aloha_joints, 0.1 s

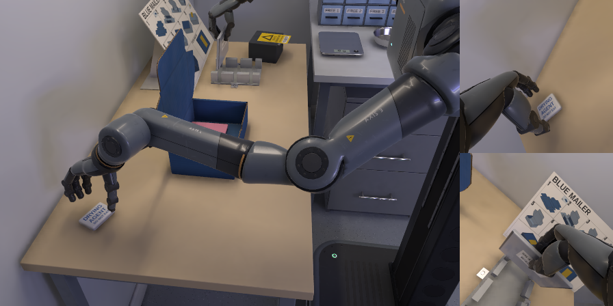R joints 17 71 -16 103 62 -59 19, 605 -414 151, 0 0 -100, 99 11 0, 3, tips 17 33 124, 24 54 124, 6 52 125, -13 50 121. L joints 45 31 -26 61 38 -55 -8, 761 290 65, 9 19 -98, -92 39 -2, 69, tips 16 -4 123, 27 -89 125, 6 -89 125, -16 -89 121. Torso joints 677. Base. Camera 348 865 699, 14 -76 -63, -99 -16 -3
[0.778, 0.548, -0.460, 1.066, 0.657, -0.957, -0.134, 0.72, 0.016, -0.004, 0.123, 0.027, -0.089, 0.125, 0.006, -0.089, 0.125, -0.016, -0.089, 0.121, 0.293, 1.243, -0.278, 1.797, 1.086, -1.032, 0.323, 0.04, 0.017, 0.033, 0.124, 0.024, 0.054, 0.124, 0.006, 0.052, 0.125, -0.013, 0.050, 0.121, 0.677, 0.000, 0.000, 0.000]

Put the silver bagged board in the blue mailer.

[0.778, 0.548, -0.460, 1.067, 0.658, -0.957, -0.135, 0.72, 0.016, -0.004, 0.123, 0.027, -0.089, 0.125, 0.006, -0.090, 0.125, -0.016, -0.089, 0.121, 0.258, 1.265, -0.247, 1.932, 1.034, -1.062, 0.440, 0.00, 0.019, 0.056, 0.116, 0.023, 0.043, 0.120, 0.006, 0.043, 0.120, -0.013, 0.046, 0.120, 0.677, 0.000, 0.000, 0.000]
